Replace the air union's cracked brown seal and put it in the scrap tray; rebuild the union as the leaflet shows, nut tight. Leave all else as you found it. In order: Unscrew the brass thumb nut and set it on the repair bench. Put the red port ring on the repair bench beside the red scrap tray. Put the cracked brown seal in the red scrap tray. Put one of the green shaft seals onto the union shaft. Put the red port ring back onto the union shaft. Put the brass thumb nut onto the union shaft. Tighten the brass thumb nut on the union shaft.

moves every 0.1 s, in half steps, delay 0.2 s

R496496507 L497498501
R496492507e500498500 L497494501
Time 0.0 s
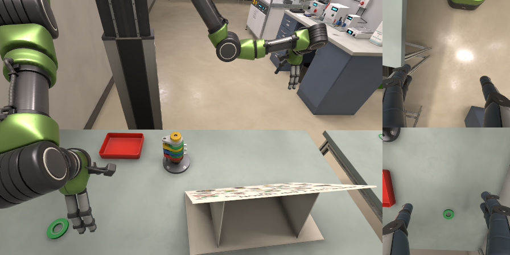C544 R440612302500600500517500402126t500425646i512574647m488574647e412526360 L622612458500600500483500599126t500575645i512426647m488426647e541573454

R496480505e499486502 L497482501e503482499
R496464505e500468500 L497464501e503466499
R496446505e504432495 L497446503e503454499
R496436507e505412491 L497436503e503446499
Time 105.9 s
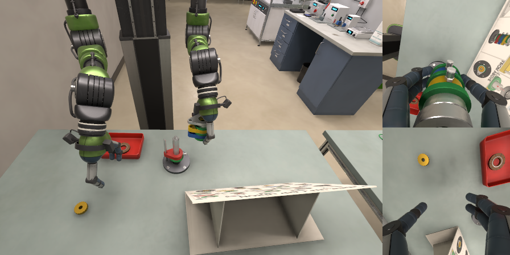C544 R437617320500600500517500599073t500454645i512545647m488545647e409563418 L509610359494600498529500404049t500533645i512467646m488466646e507567463

R408516435 L425474500499518502500
R428512449497508501500 L437494501501516503500
R456506471 L454518501500512500500
R477500487 L471534501500508500500
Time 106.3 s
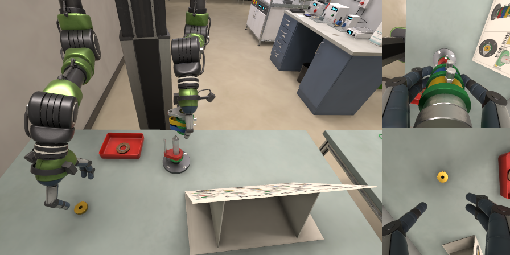C544 R422620309501600500522500597073t500454645i512545647m488545647e407561411 L496605359494600498518499402049t500533645i512467646m488466646e507567462

L484540502
R499498502500500500500 L494534504
R501498503 L499522504
hold
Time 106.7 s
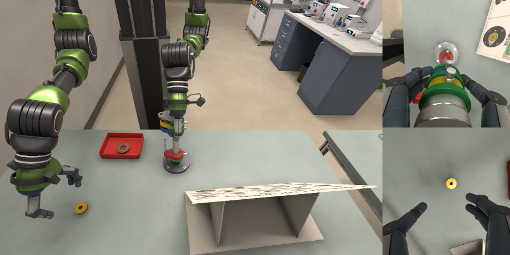C544 R416621305500600499525501597073t500454645i512545647m488545647e406560408 L490610359494600499512500401049t500533645i512467646m488466646e506567461

hold
hold
hold
hold
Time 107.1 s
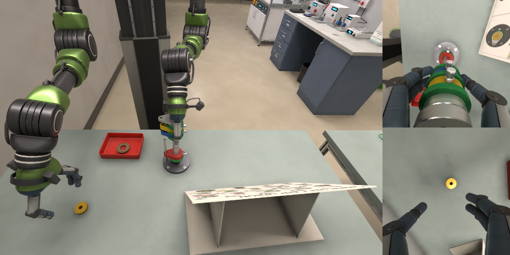C544 R416621305501600500525500597073t500454645i512545647m488545647e406560408 L490613359494600499512500401049t500533645i512467646m488466646e506567462

hold
R503498503 L503496503
R505498504
hold
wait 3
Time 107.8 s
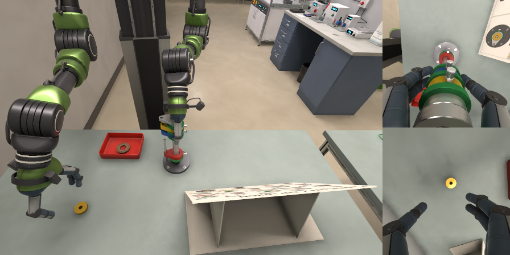C544 R417621305501600500525500597073t500454645i512545647m488545647e406560408 L490613359494600499512500401049t500533645i512467646m488466646e506567462

R499498502 L499506502501500503500
L499514502500502504500
L500520500
L500520500
L499520502499500502500
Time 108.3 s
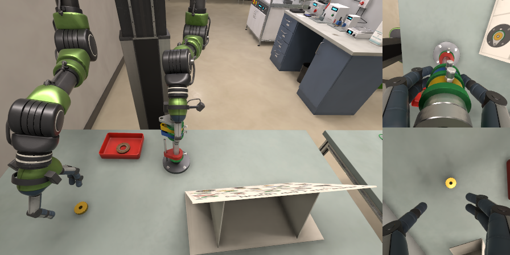C544 R417621305501600500525500597073t500454645i512545647m488545647e406560408 L490614359492600499512500401049t500533645i512467646m488466646e506567462

L499518502499500502500
L501516503
L501512503
L501508503
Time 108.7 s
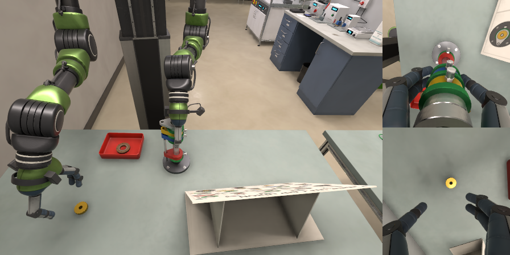C544 R417621305501600500525500597073t500454645i512545647m488545647e406560408 L490618359491600499512500401049t500533645i512467646m488466646e507567462

hold
hold
hold
L499508502
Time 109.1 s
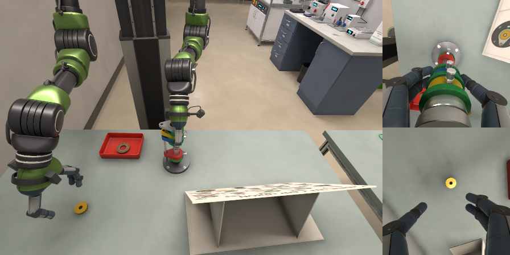C544 R417621305501600500525500597073t500454645i512545647m488545647e406560408 L490620359491600499512500401049t500533645i512467646m488466646e507567462

L499518502
L499530502
L499534502
L501538503
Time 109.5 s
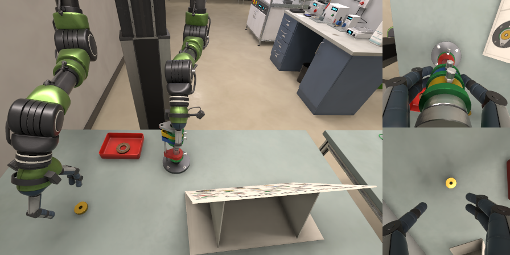C544 R417621305501600500525500597073t500454645i512545647m488545647e406560408 L490621359491600499512500401049t500533645i512467646m488466646e507567462

L501540503
L501542503
L499542502
L499538502
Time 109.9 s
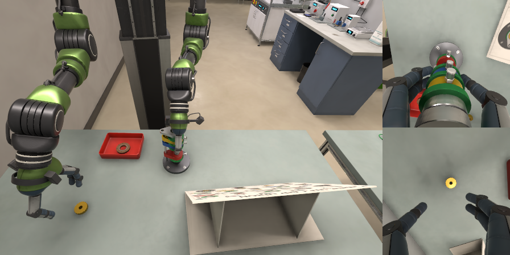C544 R417621305501600500525500597073t500454645i512545647m488545647e406560408 L490628359491600499512500401049t500533645i512467646m488466646e507567462

L499534502
L501526503
L501522503t500488498i500509499m500510498
Lt500496500i500503500m500503500
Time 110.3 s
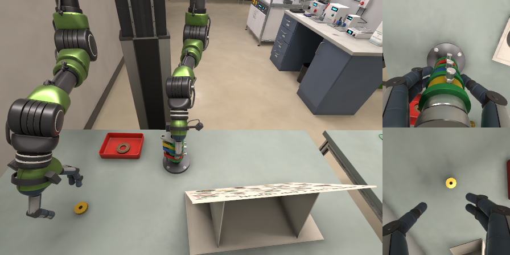C544 R417621305501600500525500597073t500454645i512545647m488545647e406560408 L490635359491600499512500401049t500533645i512467646m488466646e506567461

L499506502t500501500i500499500m500499500
Lt500502500i500498500m500498500
Lt500504500i500497500m500496500
Lt500505500i500496500m500495500
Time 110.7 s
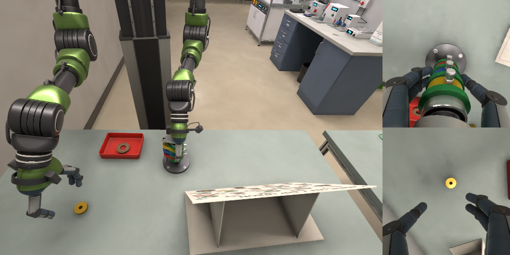C544 R417621305501600500525500597073t500454645i512545647m488545647e406560408 L490637359491600499512500401051t500534646i512466646m488466646e506566461

Lt500511500i500490500m500490500
Lt500509500m500491500
Li500494500m500492500
Lm500497500
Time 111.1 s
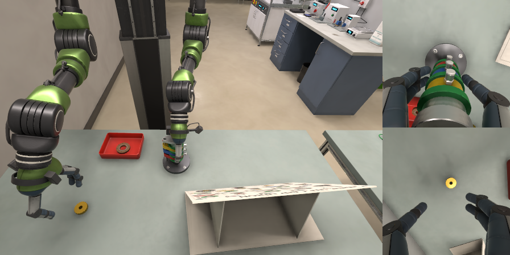C544 R417621305501600500525500597073t500454645i512545647m488545647e406560408 L490638359491600499512500401067t500542646i512459647m488458647e506567461

L501492503m500501500
L501470503
L501444503
L500416504
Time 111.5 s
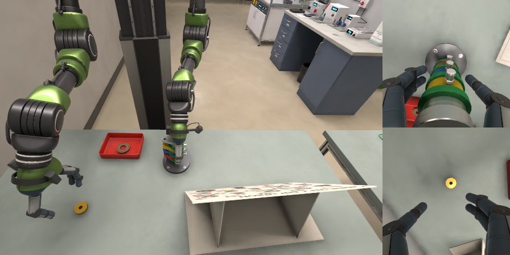C544 R417621305501600500525500597073t500454645i512545647m488545647e406560408 L490637359491600499512500401074t500546646i512456646m488454647e506567461

L499398504
L499386504
L501386507500502500500
L503402520
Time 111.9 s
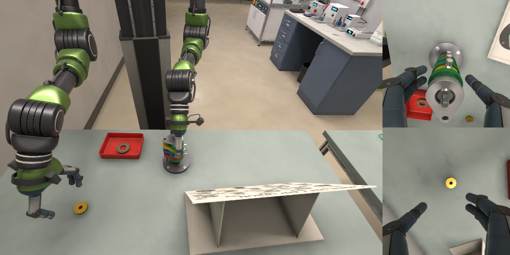C544 R417621305501600500525500597073t500454645i512545647m488545647e406560408 L490624359491600499512500401073t500546646i512456646m488455647e507567462

L507430542501500498500
L512468576
L517498606501500496500
L522518627501500496500
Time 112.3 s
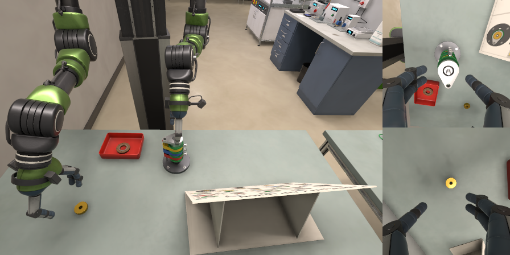C544 R417621305501600500525500597073t500454645i512545647m488545647e406560408 L490609363492600499511500401073t500546646i512456646m488455647e507567467

L523526636502500494500
L522530638502500494500
R499506504t500501501i500499500 L522530638
R496528509500496500500t500506500i500496500m500496500 L522530638500500494500
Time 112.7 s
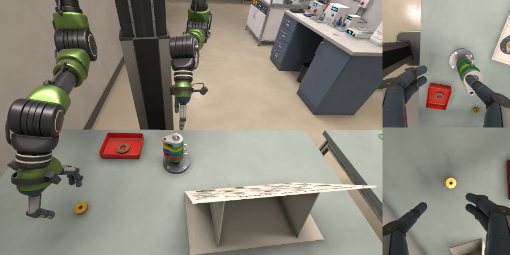C544 R417621305501600500525500597073t500454645i512545647m488545647e406560408 L494611383494600499511500401073t500546646i512456646m488455647e511565488

R493554519500494500500i500495500m500495500 L521530640
R490584526500490500500t500505500i500495500 L519530639500500494500
R488600530500488500500t500505500i500495500m500495500 L518528632
R491594522i500495500m500495500 L513524611501500496500
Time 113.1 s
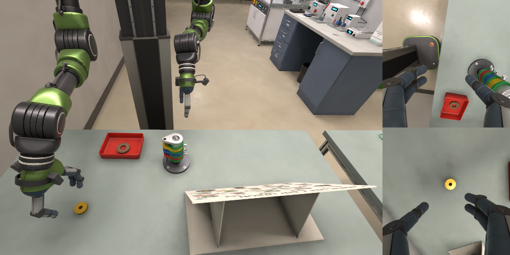C544 R416626307500600500522500597065t500459645i512541647m488541647e406560409 L498616406497600499511500401073t500546646i512456646m488455647e518556510

R494574515t500504500i500497500m500497500 L510518582
R496544505t500501500i500499500 L505510547
Ri500499500m500499500 L502504522
hold
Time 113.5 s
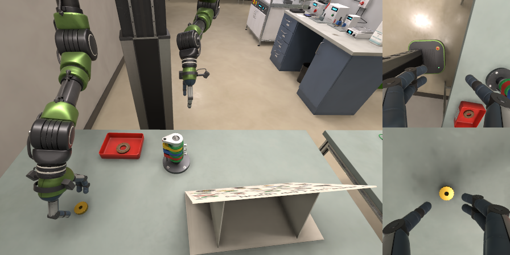C544 R415641310500600500518500598056t500464645i512537647m488537647e405560409 L501620423499600500511500401073t500546646i512456646m488455647e525548522

hold
hold
hold
hold
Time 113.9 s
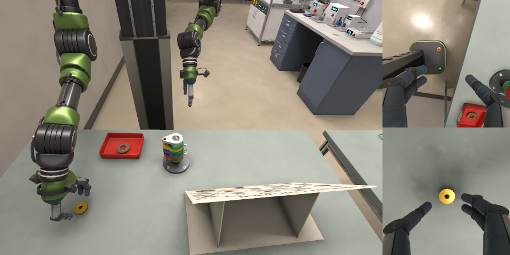C544 R414643310500600500518500598056t500464645i512536647m488536647e405560409 L501621424499600500511500401073t500546646i512456646m488455647e525548522

L499500502
L497502501
hold
hold
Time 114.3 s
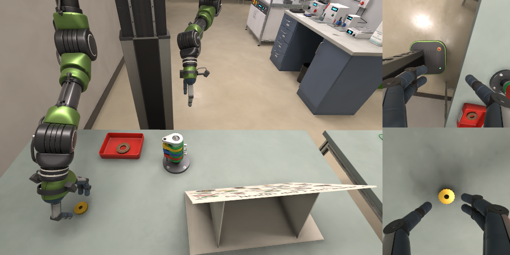C544 R415643310500600500518500598056t500464645i512536647m488536647e405560409 L501621425499600500511500401073t500546646i512456646m488455647e525548522

hold
R497518503499498502500
R494538504
R495550502
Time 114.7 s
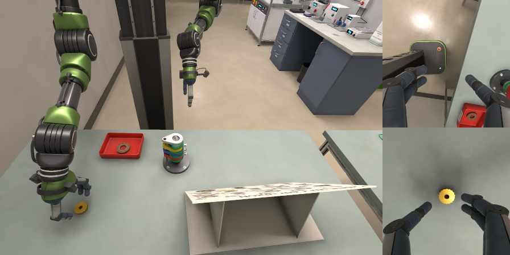C544 R414643310500600500518500598056t500464645i512536647m488536647e405560409 L501621425499600500511500401073t500546646i512456646m488455647e526548522

R495548502t500504500i500496500m500496500
R497534501498500499500t500505500i500495500m500495500
Rt500505500i500495500m500495500
Rt500505500i500495500m500495500
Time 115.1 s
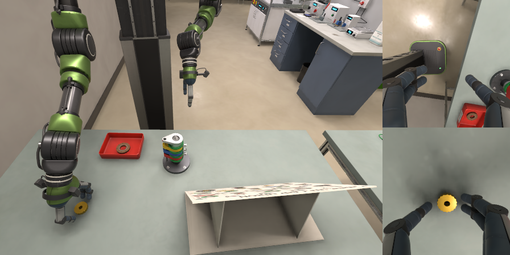C544 R414651310500600500517500599050t500466645i512534647m488534647e406559405 L501621424499600500511500401073t500546646i512456646m488455647e526548522

Rt500505500i500495500m500494500
Rt500505500i500495500
Rt500505500i500495500m500494500
Rt500505500i500495500m500494500
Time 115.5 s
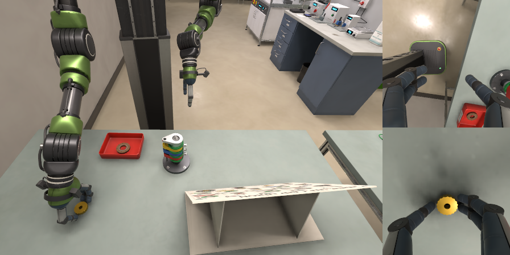C544 R414652310500600499517501599039t500472645i512528647m488528647e406559405 L501621425499600500511500401073t500546646i512456646m488455647e526548522

Rt500499500i500495500m500494500
Rt500502499i500498499m500498499
Rt500507498i500495498m500494498
R499490502t500513496i500493497m500492497
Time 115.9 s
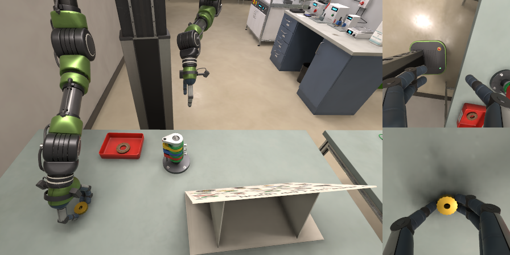C544 R414652310500600500517500599035t500473645i512524647m488525647e406559405 L501621425499600500511500401073t500546646i512456646m488455647e526548522

R501474503500498500500t500514496i500492498m500490498
R511452511500496500500i500491498
R530434523500490500500m500490497
R555426540500482500500
R578430553500476500500m500489497
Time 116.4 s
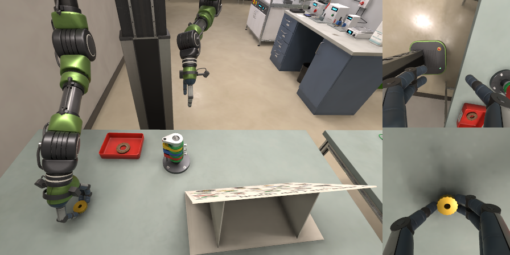C544 R415648311500600500516500599032t500476645i512524646m488525647e405561409 L501621424499600500511500401073t500546646i512456646m488455647e526548522

R595434564500470500500
R602436567500468500500
R604438568500468500500
R604438568501468498500
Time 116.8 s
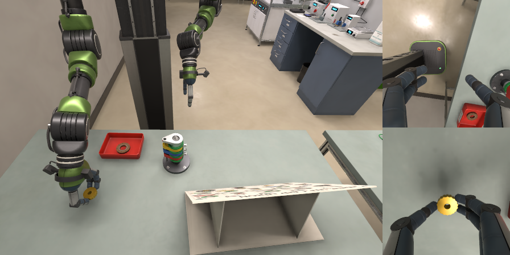C544 R428636319500600499502501600032t500476645i512524646m488525647e407564420 L501621425499600500511500401073t500546646i512456646m488455647e526548522

R602440567501468498500
R602438569503468499500
R601438571503468499500
R603436570500468500500
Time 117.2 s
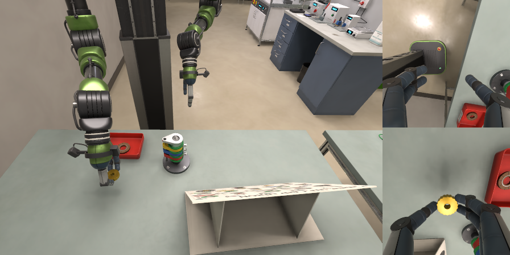C544 R445626329500600499484501599032t500476645i512524646m488525647e407565427 L501621425499600500511500401073t500546646i512456646m488455647e526548522

R603436570500466500500
R602436569501466498500
R602436569503468499500
R600434568503468499500
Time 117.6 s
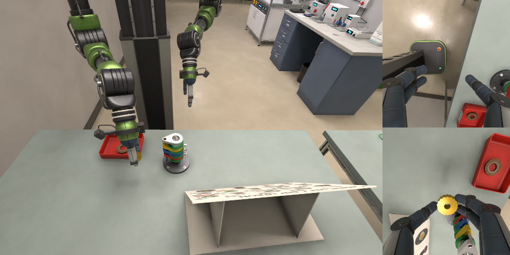C544 R462616341499600499465501594032t500476645i512524646m488525647e409566430 L501621425499600500511500401073t500546646i512456646m488455647e526548522

R598440568502470501500
R590448565501470498500
R577472555501474498500
R558504543501480498500
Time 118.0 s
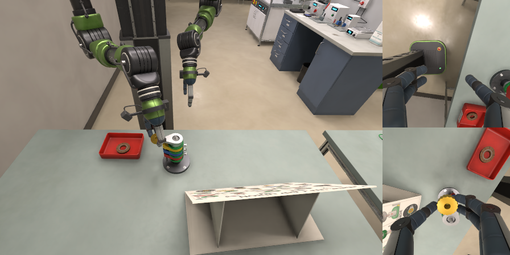C544 R479606352499600499449500586032t500476645i512524646m488525647e413565429 L501621425499600500511500401073t500546646i512456646m488455647e526548522

R538530528
R520544515500494500500
R506540507
hold
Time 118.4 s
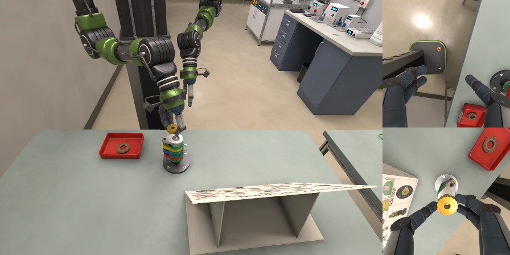C544 R489607358500600499440500580032t500476645i512524646m488525647e415565429 L501621425499600500511500401073t500546646i512456646m488455647e526548522

hold
hold
hold
hold
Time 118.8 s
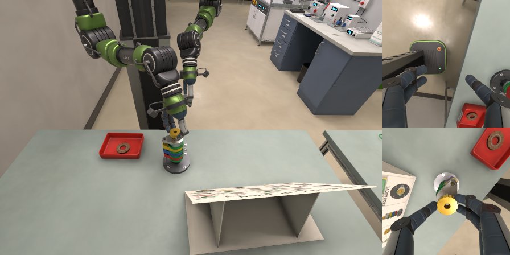C544 R490611358500600499440500580032t500476645i512524646m488525647e415565430 L501621425499600500511500401073t500546646i512456646m488455647e526548522

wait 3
R497498501
hold
hold
R498506499501500498500
R499512497
R499514497503500499500
R498512499
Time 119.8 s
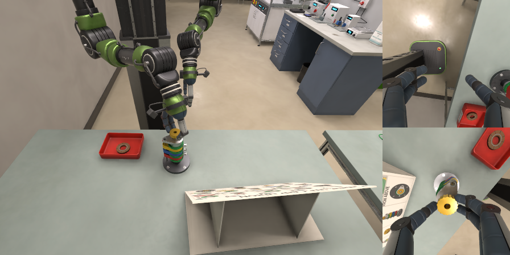C544 R490612358500600500440500580032t500476645i512524646m488525647e415565430 L501621425499600500511500401073t500546646i512456646m488455647e526548522

R498508499
hold
hold
hold
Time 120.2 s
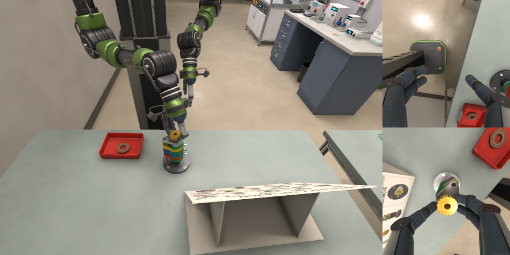C544 R490614358500600501440500580032t500476645i512524646m488525647e415565429 L501621425499600500511500401073t500546646i512456646m488455647e526548522

hold
R497500503498524499500t500510497m500490497
R498500506498548499500i500492498
R498500506498566499500t500509498
R499500504500570500500t500507498i500495498m500493498
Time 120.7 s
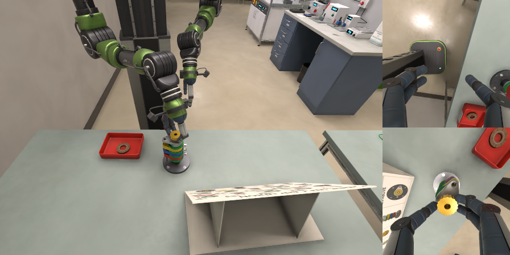C544 R490614358501600501445500583032t500476645i512524646m488525647e415565430 L501621425499600500511500401073t500546646i512456646m488455647e526548522

R499500504500552500500t500503500i500498500m500498500
Rt500500499i500501500m500501500
Rt500498500i500503500m500503500
R499502502t500497500i500504500m500504500
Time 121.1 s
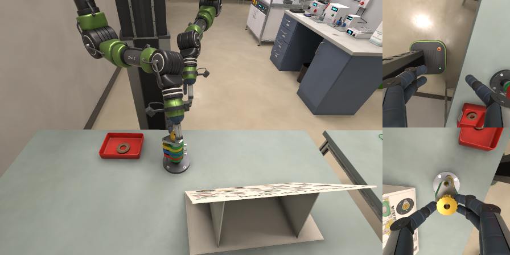C544 R490614358501600500476500597033t500474645i512524646m488525646e417564429 L501621425499600500511500401073t500546646i512456646m488455647e526548522

R497510501t500497500i500505500m500505500
R497518501t500487500i500512500m500511500
R499524502t500485500i500515500m500514500
R502526501t500504500i500496500m500495500
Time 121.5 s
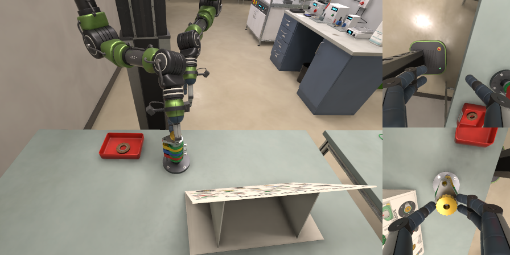C544 R490615359501600500479500598042t500471645i512529646m488530646e418564429 L501621425499600500511500401073t500546646i512456646m488455647e526548522

Rt500505500i500495500m500495500
Rt500505500i500495500m500495500
R497502501t500505500i500495500m500495500
Rm500495500
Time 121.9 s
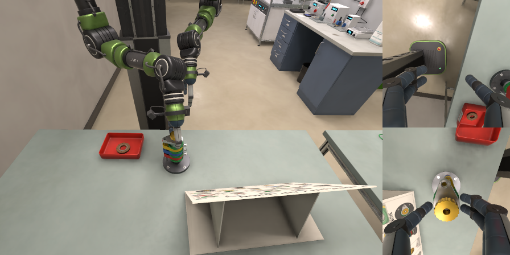C544 R490619359501600500479500598048t500467645i512532647m488532647e418564429 L501621425499600500511500401073t500546646i512456646m488455647e526548522

Rt500499500i500500501m500495500
Rt500502499i500498499m500498499
Rt500507499i500495499m500496499
Rt500512497i500492498m500494498
Rt500511498
R497498501m500492499
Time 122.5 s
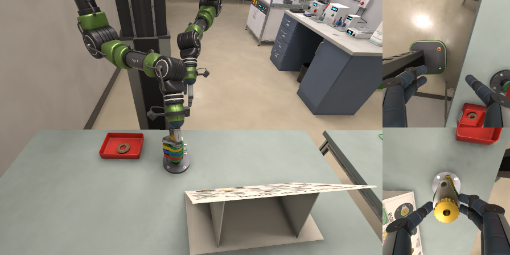C544 R490619359501600500479500598044t500469645i512530647m488530647e418564429 L501621425499600500511500401073t500546646i512456646m488455647e526548522

R497498501500504500500i500492498
R497498501500508500500
R498498499500516500500
R497498501500522500500
R496498500500524500500
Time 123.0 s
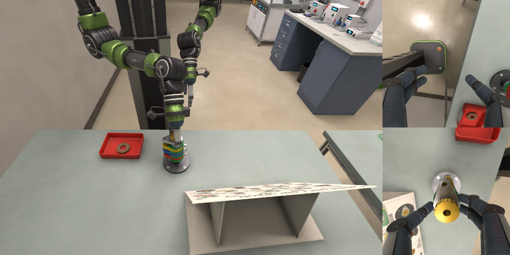C544 R490619358501600500481500598043t500470645i512530646m488529647e418564429 L501621425499600500511500401073t500546646i512456646m488455647e526548522

R496498500498522499500
R496498500500516500500
R496498500500510500500
R496498500501504498500
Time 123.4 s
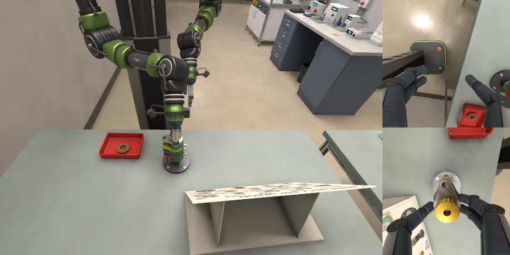C544 R490619358501600500495500600043t500470645i512530646m488530647e419564428 L501621425499600500511500401073t500546646i512456646m488455647e526548522

R496500500498502495500
R495500502497500490500
R495500502497500486500
R495500502497500486500
